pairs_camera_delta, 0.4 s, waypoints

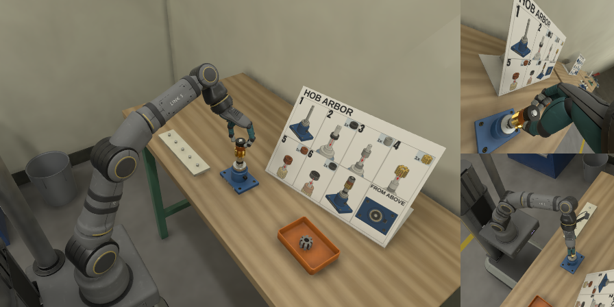R 29 -37 998, -1 76 65, 91 28 -32, 30, tips 13 18 105, 20 61 105, 5 61 106. Base. Camera 781, 1 -76 -65

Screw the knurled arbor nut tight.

rotation rx=+0.0 ry=-1.1 rz=-1.0 grip=+7 thumb thumb_x=+0 thumb_y=-4 thumb_z=+0 index index_x=+0 index_y=+3 index_z=+0 middle middle_x=+0 middle_y=+4 middle_z=+0 | base forward=+1 left=+0 turn_left=-0.1
